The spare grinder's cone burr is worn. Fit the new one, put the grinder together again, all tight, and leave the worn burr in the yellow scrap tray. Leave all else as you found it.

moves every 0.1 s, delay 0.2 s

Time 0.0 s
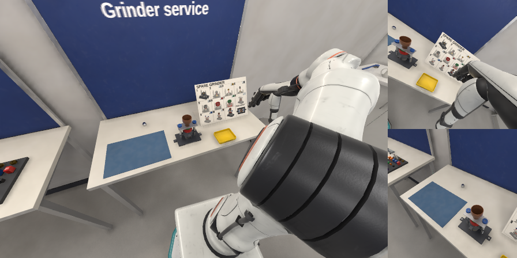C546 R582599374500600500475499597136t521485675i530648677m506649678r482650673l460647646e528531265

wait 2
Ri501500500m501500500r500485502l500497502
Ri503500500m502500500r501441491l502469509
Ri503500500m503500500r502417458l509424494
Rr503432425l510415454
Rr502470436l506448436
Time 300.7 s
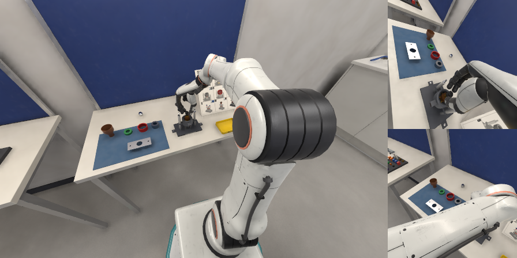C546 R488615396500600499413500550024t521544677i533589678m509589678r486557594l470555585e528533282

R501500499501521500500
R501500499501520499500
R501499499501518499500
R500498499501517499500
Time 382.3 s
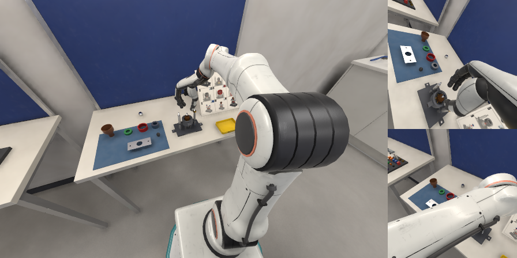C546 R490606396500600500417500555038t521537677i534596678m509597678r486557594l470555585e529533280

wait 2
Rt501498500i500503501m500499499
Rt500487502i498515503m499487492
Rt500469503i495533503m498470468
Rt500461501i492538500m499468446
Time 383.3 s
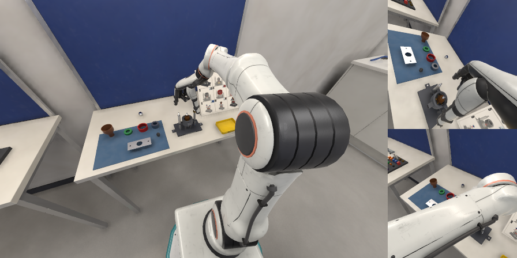C546 R489606396500600500417500555091t521490677i525642679m509563616r486557594l470555585e528533280

hold
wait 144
Rt500507502i499498501
Rt500513502i499493502
Rt500516501i499489502
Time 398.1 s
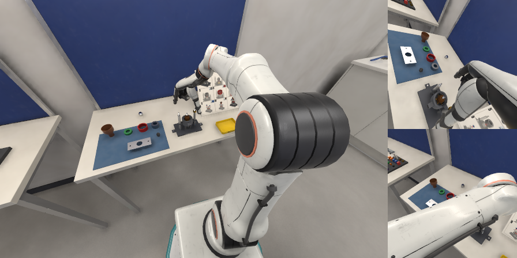C546 R489606396500600500417500555099t521485675i522649676m509562606r486557594l470555585e528533280

Rt500511500i500487501
Rt500509500i500488500
Rt500511500i500490500
Rt500512500i500489500
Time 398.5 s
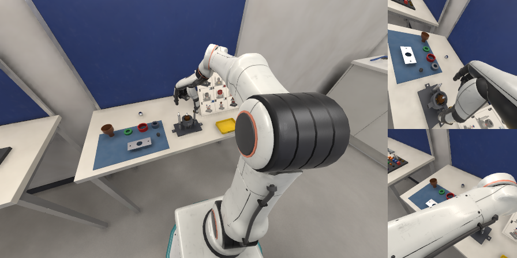C546 R489606396500600500417500555074t521502677i521634678m509562606r486557594l470555585e528533280

Rt500510500i500489500
Rt500509499i500490499
Rt500508495i500489495
Rt500509490i500488487
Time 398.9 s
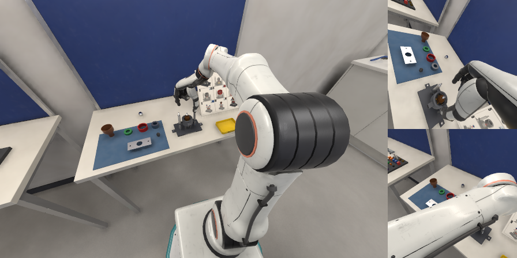C546 R489606396500600500417500555054t521515677i521620678m509562606r486557594l470555585e528533280

Rt501509484i502487480
Rt500504490i502489484
Rt501504490i502491492
Rt502508493i501497499
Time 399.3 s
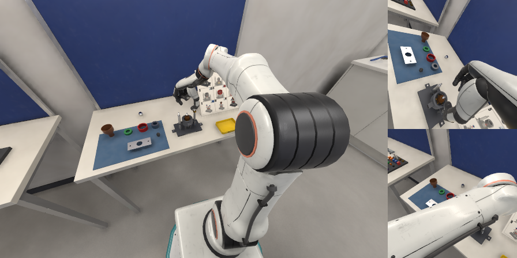C546 R489606396500600500417500555032t522528663i523602660m509562606r486557594l470555585e528533280

Rt501506494i500497500
Ri500498500
hold
Rt501501500
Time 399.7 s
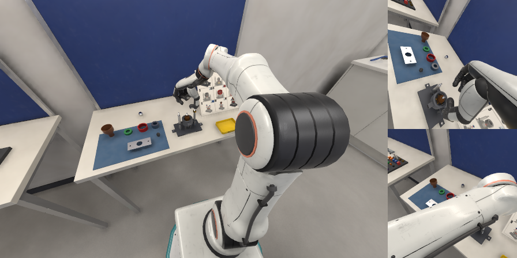C546 R489606396500600500417500555023t523535655i524596657m509562606r486557594l470555585e528533280

R500500499t501502500i500498500
R500503499i500499500
R500508499t500504499i500497499
R500511499t501510497i502491496m500500496r500501497l501501497
R501511499t500502500i500501500m500499500r500500501l501500500
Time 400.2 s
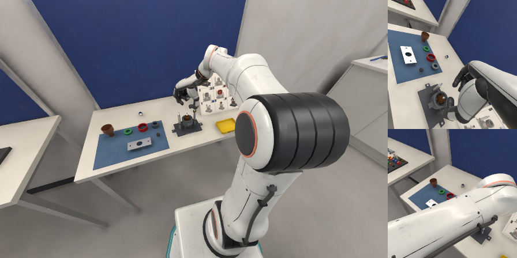C546 R489607396500600500417500555020t524537654i524594657m509562605r486557594l470555585e528533280

R501510499i499503501m500500501r500500501l500500501
R501510500i499505502
R500507499t500498501
R500502499
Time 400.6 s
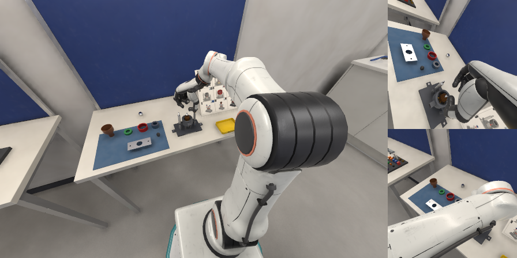C546 R489612396500600500417500555015t524541654i524593656m509561605r486557594l470555584e528533280

hold
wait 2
Rt500498503i499504505
Rt500486515i497518517
Rt500467522i496538521
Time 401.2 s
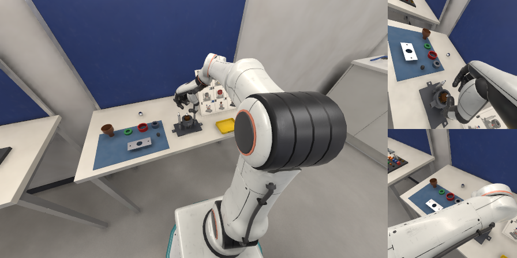C546 R489614396500600500417500555018t524538655i524595657m509562605r486557594l470555585e528533280

Rt501454515i499543512
Rt499463505i501532501
Rt497480499
Rt497493499
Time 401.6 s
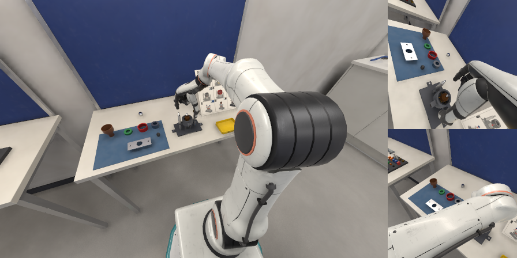C546 R489614396500600500417500555082t524497677i521640678m509562605r486557594l470555585e528533280

Rt499498499
Rt500503501i500498501
Rt500508501i500493502
Rt500514501i500488502
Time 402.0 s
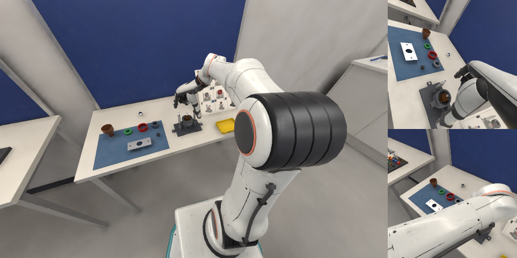C546 R489614396500600500417500555099t521485675i522649676m509562605r486557594l470555585e528533280

Rt500513500i500489500
Rt500511500i500493499
Rt500511500
Rt500513500i500494499
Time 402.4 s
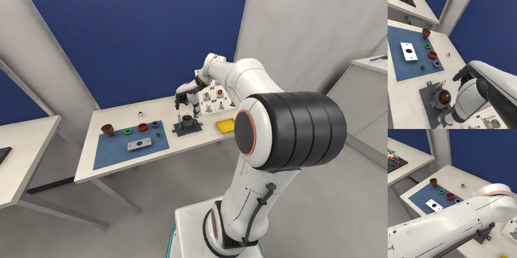C546 R489614396500600500417500555075t522500677i522632680m509562605r486557594l470555585e528533280

Rt500512500i500490500
Rt500510500i500489500
Rt500510500i500489500
Rt500509500i500489500
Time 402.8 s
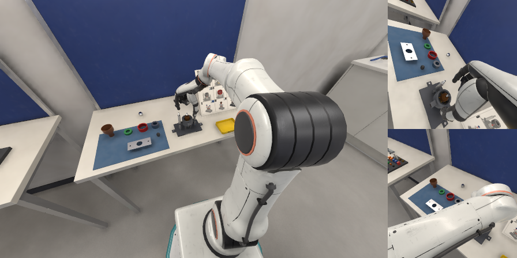C546 R489614396500600500417500555058t522514677i522625678m509562605r486557594l470555585e528533280

Rt500509500i500489500
Rt500509500i500488500
Rt500509500i500487500
Rt500509500i500487500
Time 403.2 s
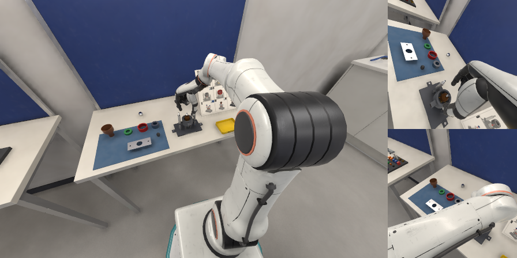C546 R489614396500600500417500555039t522525677i522610678m509562605r486557594l470555585e528533280

Rt500510500i500488500
Rt500504500i500493500
Rt500504500i500496500
Rt500501499i500497499
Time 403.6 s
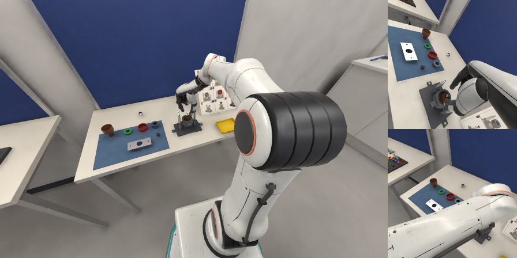C546 R489614396500600500417500555018t522538677i522593679m509562605r486557594l470555585e528533280

Rt501509498i501490497m500500498r500500498l501500498
Rt499502500i499500500m500500501r499500500l501500500
Rm500500501r500500501
Rt499498501r500500501l500500501
hold
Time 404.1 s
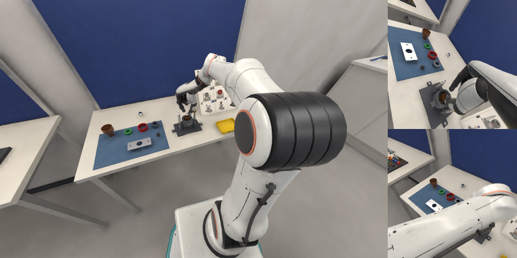C546 R489614396500600500417500555008t522544676i523586677m509562604r486557593l470555584e528533280

hold
R501503500
R501506500
R501508500
R500507500
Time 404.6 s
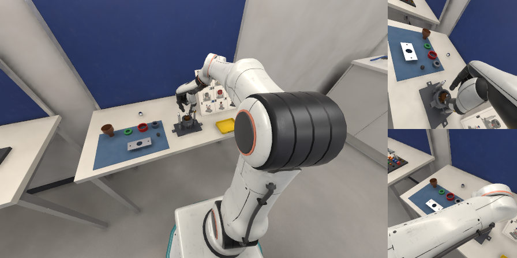C546 R489614396500600500417500555012t521542677i522590678m509562606r486557594l470555585e528533280

R500507500
R500506500
hold
hold
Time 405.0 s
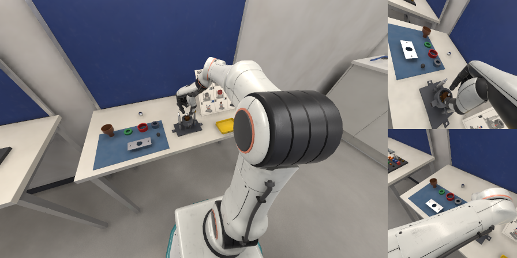C546 R489618396500600500417500555012t521542677i522590678m509562606r486557594l470555585e528533281

hold
R501501499
R501502499
R501503499
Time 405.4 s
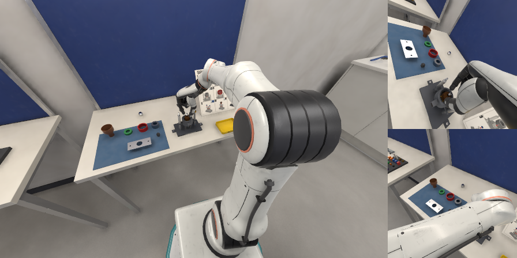C546 R489619396500600500417500555012t521542677i522590678m509562606r486557594l470555585e528533282

R500503499
R500504499
R500504499
R501504499
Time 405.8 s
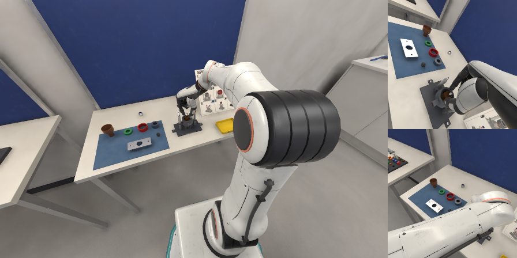C546 R489620396500600500417500555012t521542677i522590678m509562606r486557594l470555585e528533282

R500504499
R500503500
R500503500
R501502499
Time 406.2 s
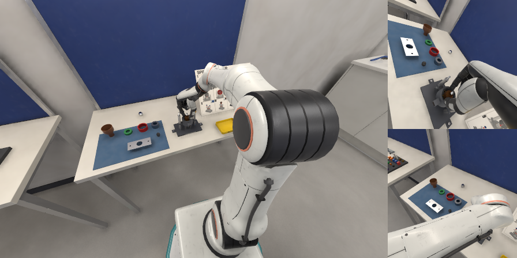C546 R489622396500600500417500555012t521542677i522590678m509562606r486557594l470555585e528533282

R501502499
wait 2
R502503499
R502504499
Ri499501500
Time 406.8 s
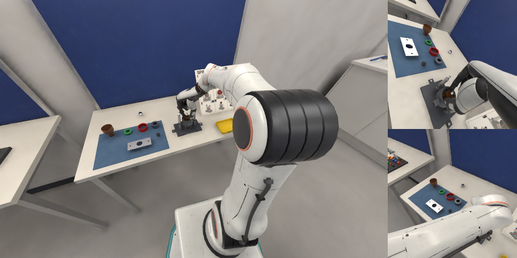C546 R488623396499600500417499555012t521542677i522590678m509562606r486557594l470555585e528533282

R502504499
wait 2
Rt500505500i500495500
hold
Rt500501500i501494500
Rt501506498i501493498
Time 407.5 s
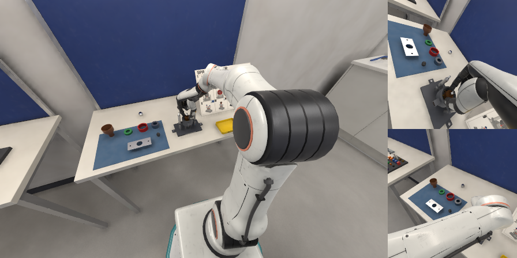C546 R489623396499600500417499555011t521544677i521590679m509562606r486557594l470555585e528533282

Rt501508498i501492498m500500497r500500498l500501498
Rt501509498i501492498m500500496r500501497l500501497
Ri501492498m500500496r500501496
Rl501500498
R501503499m500500498
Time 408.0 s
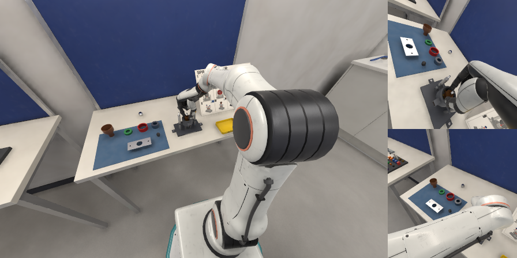C546 R489623396499600500417499556009t521545677i522588679m509562603r486557592l470556583e528533283

hold
R500501499
R500500499
R500499499
R500498499
R500497500
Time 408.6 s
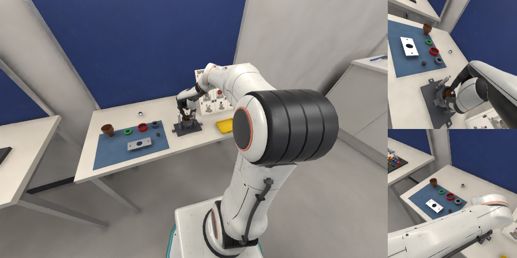C546 R489623396500600500417500555009t521545677i522588679m509562601r486558590l470556581e528533282

R501496500
R501497500
R500497499r500500499
R500497499
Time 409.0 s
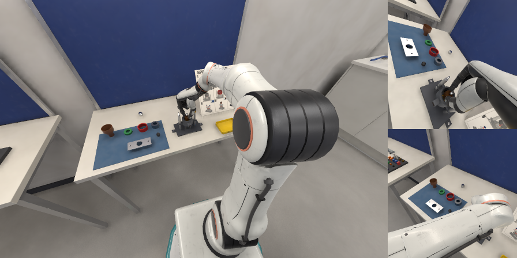C546 R489622396500600500417500555006t522547676i522586678m509562600r486558590l470556581e528533282

Rt500505499
R500498499
hold
Rt500504499
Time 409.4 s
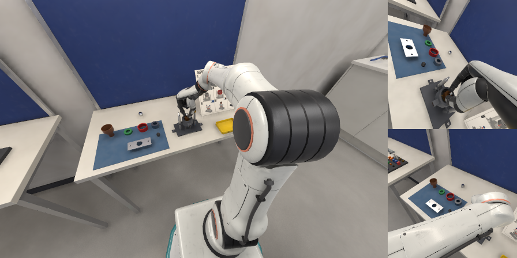C546 R489621396500600500417500555003t522549676i522584678m509562600r486558589l470556581e528533282

hold
Ri500497499
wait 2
Ri500498500
Rt500501500i500499500
Rt500499500i500501500
Rt500498500i500502500
Rt500498500i500502500
Rt500497500i499503500
Rt500496500i499505500
Ri499504500
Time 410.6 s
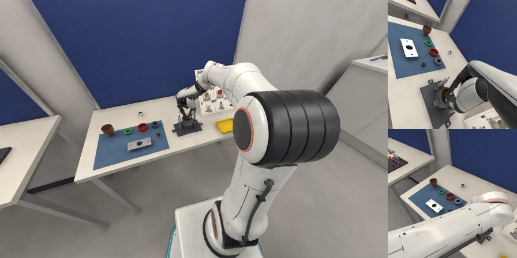C546 R488621396500600500417500555004t521548676i523584677m509562600r486558589l470556581e528533282

Rt500497500i499504500m500500502r500500502l500500502
Rm500500503r500500503
R501498500t500498501i499503501r500500503l500500503
R501494499i500502501m500500502r500500502l500499502
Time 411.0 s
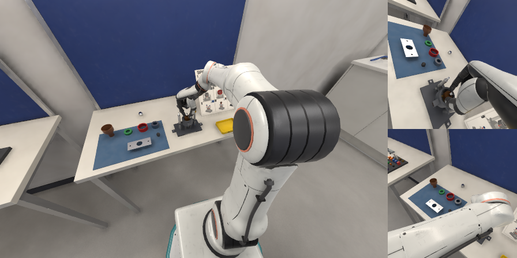C546 R488621396500600500417500555011t521543676i522589677m509562602r486558590l470556582e528533282

R500489499m500500502r500499502
R500484498
R500480498r500500501
R501477499502500499500
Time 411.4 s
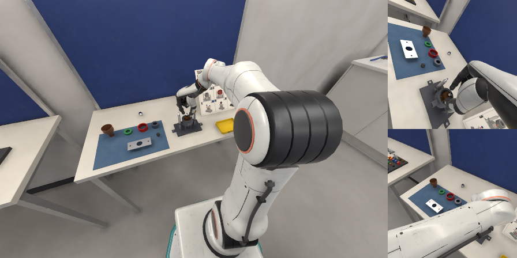C546 R488618396500600500417500555014t521542677i522591678m509562605r486557593l470555584e528533281

R500476498503499498500
R499477498506499496500
R500479498509499494500
R500480497512499492500
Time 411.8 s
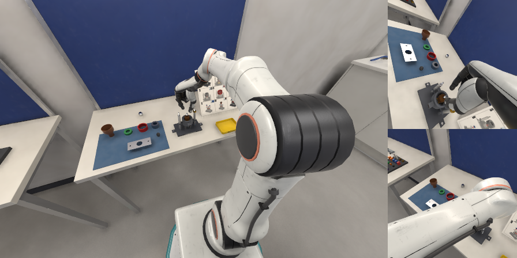C546 R488609396501600503417499555014t521542677i522591678m509562605r486557594l470555584e528533278

R499482496513499491500
R498485496514499491500
R498488496514499491500
R499491497513499492500
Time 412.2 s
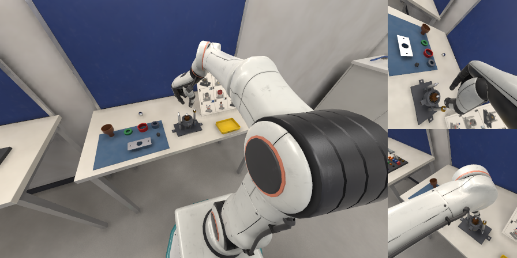C546 R489601396512597519416500554014t521542677i522591678m509562605r486557594l470555584e529532269

R499493497512499492500
R499495497511498493500
R499496497510498493500
R500498497508499495500
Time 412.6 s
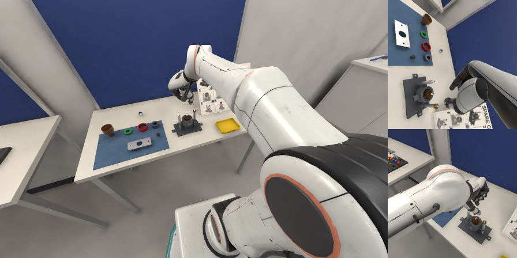C546 R489597396524590537415500553014t521542677i522591678m509562605r486557594l470555584e532532259

R499499498506500496500
R500499499504500498500
hold
hold
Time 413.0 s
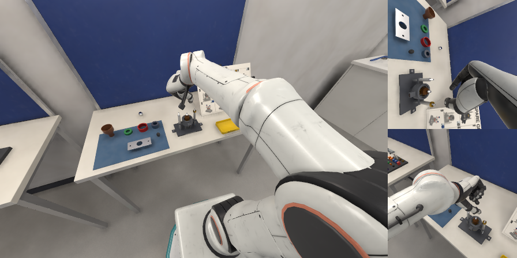C546 R489595396530582549414501552014t521542677i522591678m509562605r486557594l470555584e534533254

hold
hold
R503499501501500500500
R506499504502500499500
R509499507504501498500
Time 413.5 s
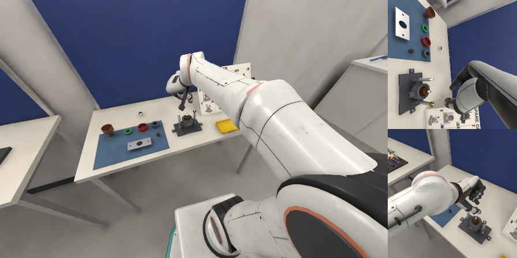C546 R489595396530581550414501552014t521542677i522591678m509562605r486557594l470555584e535533254

R512498509505501497500
R515496511507501496500
R518495513509501495500
R519494515510501495500
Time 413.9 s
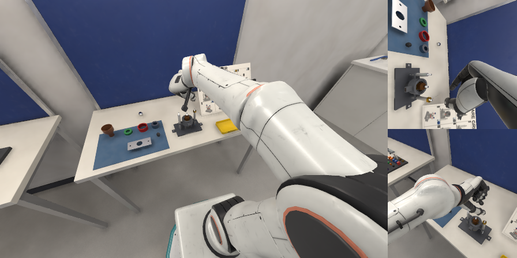C546 R493594400534577554415500552014t521542677i522591678m509562605r486557594l470555584e535533253

R520492516511501495500
R520491515512500494500
R520490515514499493500
R519489514514498493500
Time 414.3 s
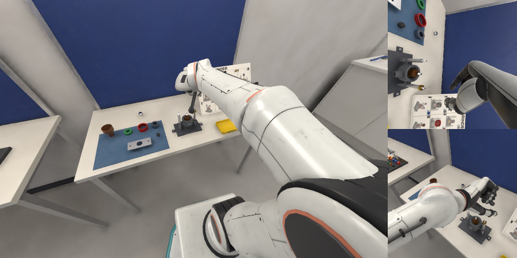C546 R500591406539567563416499554014t521542677i522591678m509562605r486557594l470555584e534533252

R517488513515497492500
R515488510515495492500
R511488507515494492500
R507488505514492492500
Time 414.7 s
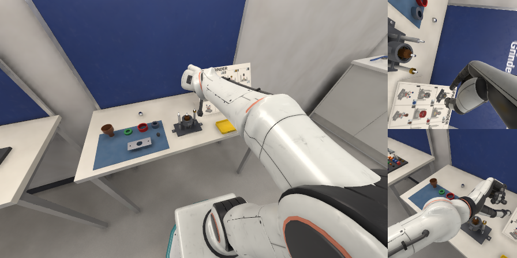C546 R508586413543549576414497551014t521542677i522591678m509562605r486557594l470555584e534534250

R503491502513491492500
R498494499511489493500
R495495497510489496500
R491497495509488498500
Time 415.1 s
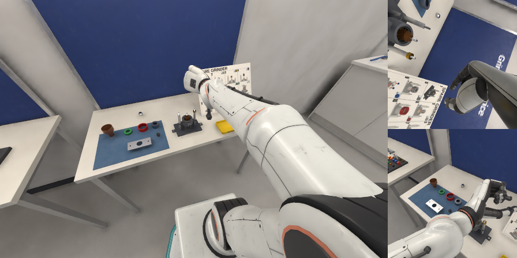C546 R510579416536524590407498538014t521542677i522591678m509562605r486557594l470555584e533534248

R488500492507487498500
R487503489506487498500
R486506487505486499500
R486509485503486499500
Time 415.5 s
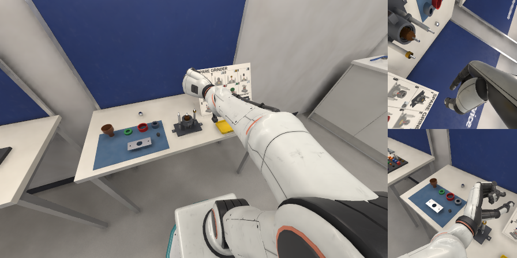C546 R504578414519512597402498519014t521542677i522591678m509562605r486557594l470555584e531534247

R487512485501486499500
R489515485499487499500
R492517486498487499500
R494517485497487499500
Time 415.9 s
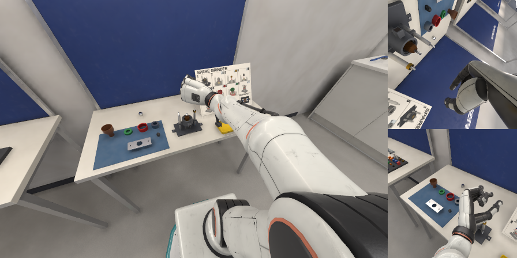C546 R497582407498508600400500498014t521542677i522591678m509562605r486557594l470555584e529534247

R495518485496488499500
R495517485495490499500
R496516485495491499500
R498515486495492499500
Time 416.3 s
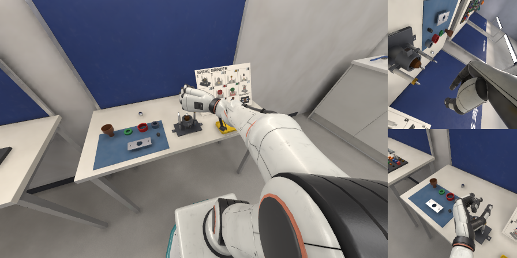C546 R493589401482511598402501482014t521542677i522591678m509562605r486557594l470555584e528534250

R499513488496493500500
R500510490496494500500
R500508492497496499500
R500505495498497499500
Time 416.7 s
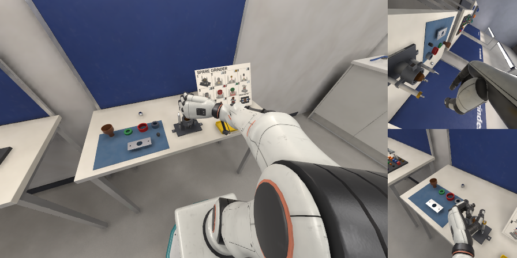C546 R491597393469518593405500468014t521542677i522591678m509562605r486557594l470555584e527533253

R500502497
hold
hold
hold
